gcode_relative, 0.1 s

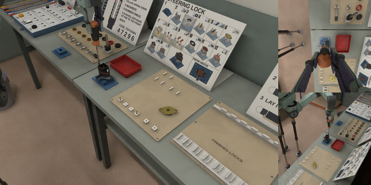R 666 9 250, 0 0 -100, 99 -11 0, 31. Base. Camera 154 -678 682, 55 49 -68, 66 -75 0

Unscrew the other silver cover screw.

G91 G1 X0.0 Y0.0 Z0.0 A-0.1 B0.0 C10.2 S22.0
